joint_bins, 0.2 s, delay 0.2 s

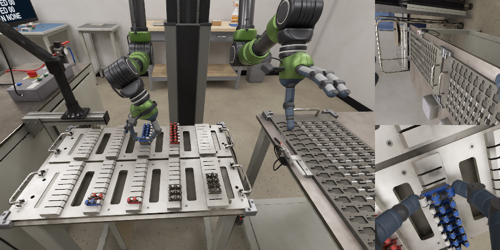R joints 1 1 102 31 -93 107, 483 -192 80, 0 -14 -99, -25 -96 14, 59, tips 0 -27 145, 12 24 150, -12 74 147. L joints 0 14 113 0 -105 0, 671 221 303, 88 0 -47, -47 0 -88, 126, tips 0 75 145, 12 -74 147, -12 -74 147. Torso joints 694. Base. Camera 987 -71 512, -79 6 -61, 6 100 2

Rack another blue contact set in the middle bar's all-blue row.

128 128 128 128 128 128 89 128 128 128 128 128 128 128 128 128 128 128 128 128 128 128 255 128 128 128 128 128 128 128 128 128 128 128 128 128
